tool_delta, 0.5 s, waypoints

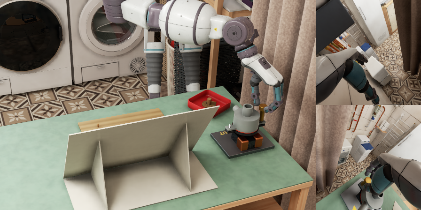R 363 890 1433, -1 100 0, 74 1 -67, 24, tips 19 36 152, 34 81 155, 8 79 153. L 945 836 1780, 0 100 0, -12 0 99, 119, tips 21 13 152, 30 -130 154, 6 -130 154. Camera 1035, 1 53 85, 100 -2 0

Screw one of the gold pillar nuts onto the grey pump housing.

R498500500499501421502t501499501i500501500m501501501 L501500500
